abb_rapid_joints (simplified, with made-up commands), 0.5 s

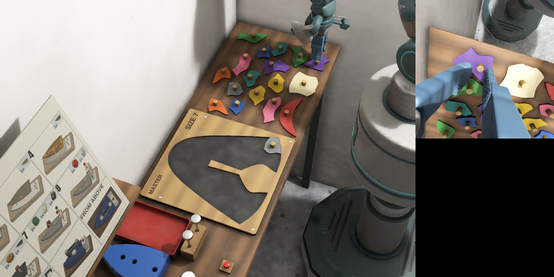R joints 27 25 138 0 17 -26, 348 -161 52, -1 0 -100, 1 100 0, 23. Torso joints 173. Camera 76 1197 1336, 28 -56 -78, -92 -39 -5
MoveAbsJ [26.8,25.4,137.8,-0.3,17.0,-25.8], v10, fine, tool0;
g_MoveTo 23.0;
Set_torso [173.1];

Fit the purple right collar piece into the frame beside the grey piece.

MoveAbsJ [26.8,27.6,138.1,-0.4,14.4,-25.8], v30, fine, tool0;
